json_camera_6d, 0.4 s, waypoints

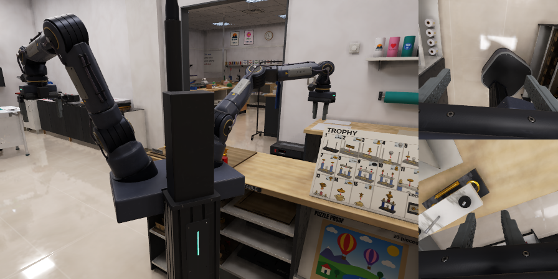R 528 -108 1217, 1 96 27, -63 -21 75, 37. L -643 -89 984, 0 96 27, 58 -22 79, 110. Base. Camera 1361, 0 -96 -27
{"right": {"position": [0.528, -0.108, 1.217], "rotation": [-0.777, 0.177, -0.604, -0.630, -0.210, 0.748], "gripper": 0.037}, "left": {"position": [-0.643, -0.089, 0.984], "rotation": [-0.815, -0.157, 0.558, 0.580, -0.217, 0.785], "gripper": 0.110}, "base": [0.000, 0.000, 0.000]}

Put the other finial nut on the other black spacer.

{"right": {"position": [0.433, -0.103, 1.262], "rotation": [-0.417, 0.244, -0.875, -0.909, -0.110, 0.402], "gripper": 0.037}, "left": {"position": [-0.643, -0.089, 0.985], "rotation": [-0.815, -0.158, 0.558, 0.580, -0.219, 0.785], "gripper": 0.110}, "base": [0.000, 0.000, 0.000]}
